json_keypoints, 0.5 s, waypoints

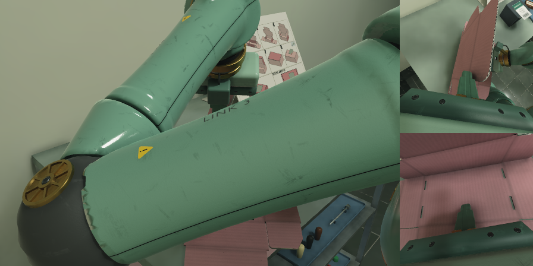R 440 -10 838, 44 48 -76, 74 -67 0, 0. L 424 116 1049, 37 -40 -84, -74 -67 -1, 0. Base. Camera 42 533 1290, 64 -62 -45, -70 -72 1
{"right": {"points": [387.8, -67.7, 929.6, 432.9, -3.4, 838.4, 447.7, -16.8, 838.4]}, "left": {"points": [379.7, 164.3, 1150.1, 416.2, 109.6, 1049.3, 431.1, 123.0, 1049.4]}, "base": [0.0, 0.0, 0.000]}

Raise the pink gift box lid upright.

{"right": {"points": [388.3, -66.6, 925.8, 432.7, -2.6, 834.0, 447.6, -16.0, 834.0]}, "left": {"points": [428.3, 215.7, 1151.7, 468.3, 157.8, 1054.0, 483.1, 171.2, 1054.1]}, "base": [0.2, 0.2, 0.000]}
